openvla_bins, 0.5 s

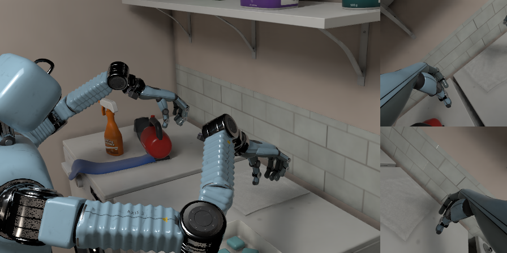R 202 141 1232, 6 94 34, 80 -25 55, 35, tips 16 63 127, 25 115 127, 6 116 127, -11 116 122, -27 119 106. L -61 -14 1484, 7 94 34, -89 21 -40, 36, tips 16 -63 127, 24 -115 128, 7 -115 127, -11 -116 122, -28 -119 106. Camera 695, -6 -94 -34

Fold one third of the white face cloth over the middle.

115 145 158 128 130 129 84 128 128 128 128 128 128 128 128 128 128 128 128 128 128 128 183 171 111 128 138 134 84 128 128 128 128 128 128 128 128 128 128 128 128 128 128 128
